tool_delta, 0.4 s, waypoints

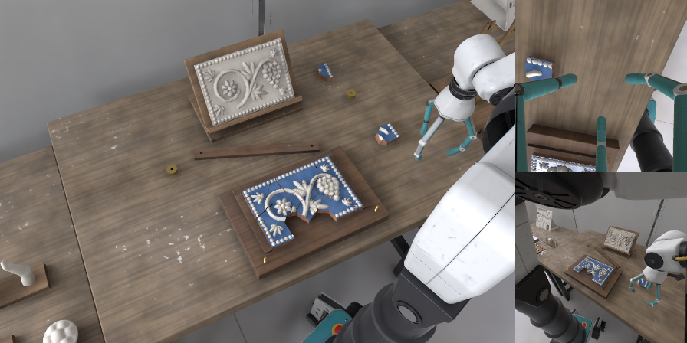R 439 900 661, 0 100 0, 17 0 -98, 80, tips 0 -46 199, 40 23 199, -39 23 199. Base. Camera 997, 0 84 55, 100 0 0

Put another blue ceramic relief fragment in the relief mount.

R499500500500500500501t500500500i500500500m500500500 B494465500
